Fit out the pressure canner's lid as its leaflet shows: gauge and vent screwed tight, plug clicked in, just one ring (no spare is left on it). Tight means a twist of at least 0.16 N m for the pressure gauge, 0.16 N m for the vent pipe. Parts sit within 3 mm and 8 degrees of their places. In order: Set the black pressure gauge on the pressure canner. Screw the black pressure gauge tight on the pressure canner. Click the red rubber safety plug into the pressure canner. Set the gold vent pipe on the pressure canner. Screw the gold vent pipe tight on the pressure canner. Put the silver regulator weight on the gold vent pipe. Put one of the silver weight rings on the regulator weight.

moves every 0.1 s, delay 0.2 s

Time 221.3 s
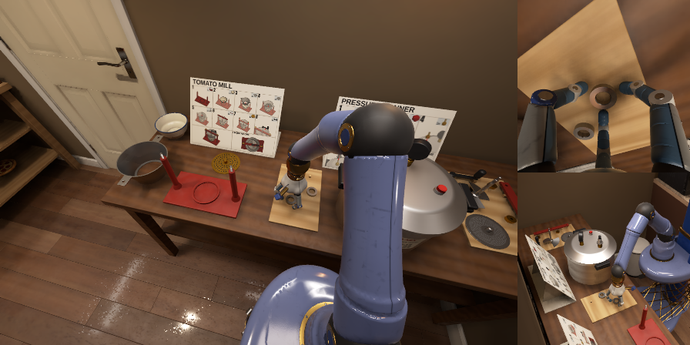C551 R530676361499600501472499596053t500465647i530517646m470517647e542552311

hold
Rt500503500i499499501m502500500
Rt500506500i496498500m505498500
hold
R500500499t500506500i495497500m504497500
Rt500506500i496498500m504497500
Rt500506500i496498500m504497500
Rt500501500i496497500m500500499
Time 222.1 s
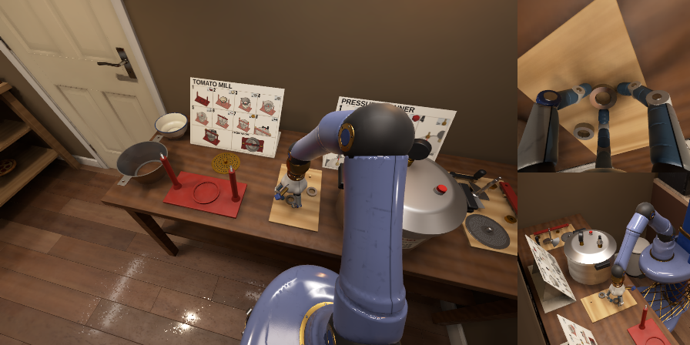C551 R529676361499600501472499596042t500473647i526515647m475515647e542551310

Rt500502500i499500500m501499500
Rt500505498i496497498m506497498
R500501500t500506498m507496498
Ri496497498
Ri495497498
Rt500506498m506496498
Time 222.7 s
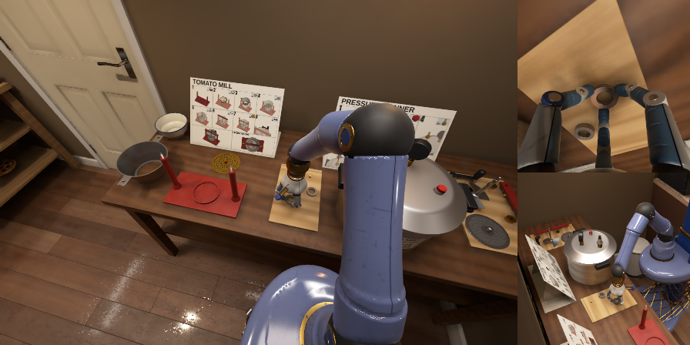C551 R529676361499600500472499596037t500476647i523514646m476514647e542552310

Ri494496498m507495498
hold
Ri493496498
hold
R500500500
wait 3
R500501500
hold
hold
R500499500
R500498500
R501496500
R501494501
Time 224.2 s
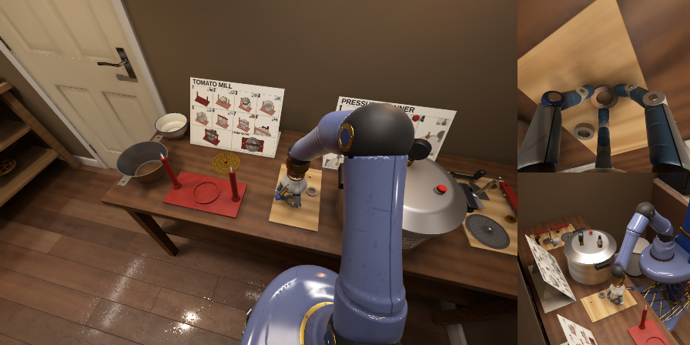C551 R529676361499600501472499596036t500476647i523513646m476514647e542551310

R500492500
R499491500
R499489500
R500490501
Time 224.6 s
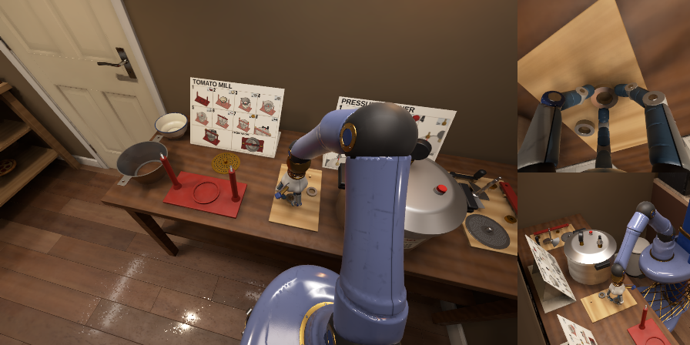C551 R530674361499600501472499596036t500476647i523513646m476514647e542550309

R500494501
hold
hold
hold
